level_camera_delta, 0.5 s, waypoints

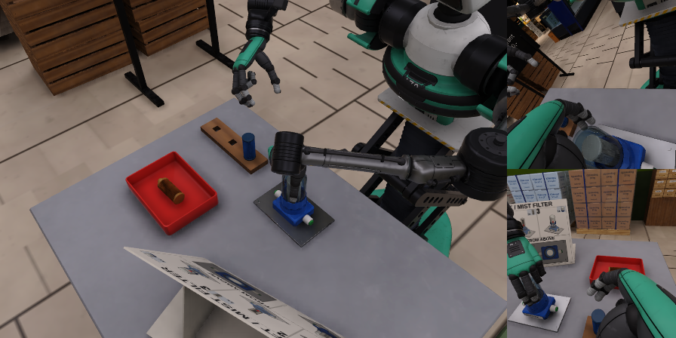R -5 616 796, 37 77 -53, -82 0 -57, 65, tips 15 7 124, 24 86 125, 6 87 125, -9 40 66, -21 39 60. L 58 699 591, 0 100 0, -8 0 -100, 74, tips 15 -2 124, 24 -91 125, 6 -91 125, -10 -41 63, -22 -40 56. Base. Camera 809, -3 74 67, 100 5 0

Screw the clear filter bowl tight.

R500500500500500500501t500499500i500500500m500500500r500500499l500500500 L501501498500447500501i500500500m500499500r500501503l500500502 B500500500
